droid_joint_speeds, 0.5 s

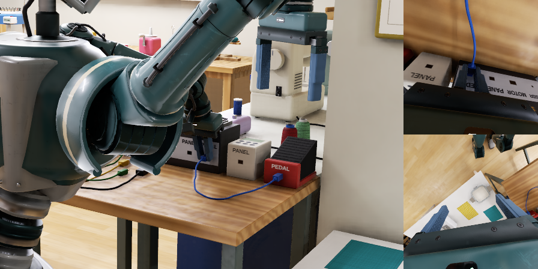R joints -7 132 37 113 -42 93 -138, 324 -262 332, 0 0 -100, 0 100 0, 110. L joints 102 45 -116 87 -101 65 -109, 582 304 53, 32 15 -93, -42 91 0, 16. Torso joints 381. Base. Camera -414 -1045 501, 57 79 -23, 81 -58 3

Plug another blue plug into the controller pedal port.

[0.00, 0.00, 0.00, 0.00, 0.00, 0.00, 0.00, 0.00, 0.00, 0.00, 0.01, -0.01, 0.01, -0.01, -0.01, 0.72, 0.000, 0.000, 0.000, 0.000]
